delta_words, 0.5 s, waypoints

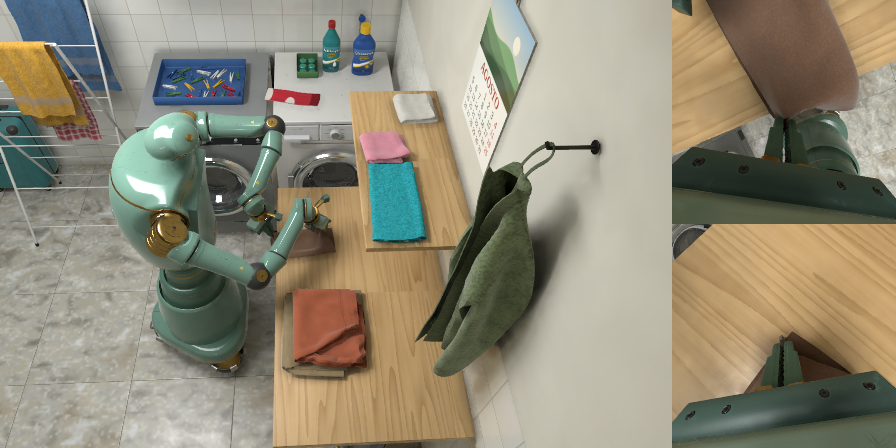R 4 1570 1180, 36 88 31, 82 -14 -56, 3. L -200 1567 1145, 25 97 6, -55 19 -82, 5. Base. Camera 2450, 3 80 60, 100 -3 0

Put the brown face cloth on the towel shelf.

R right 1 up 11 tipaway 0 open 31 L left 1 up 10 away 2 tipright 1 open 30 B500500500
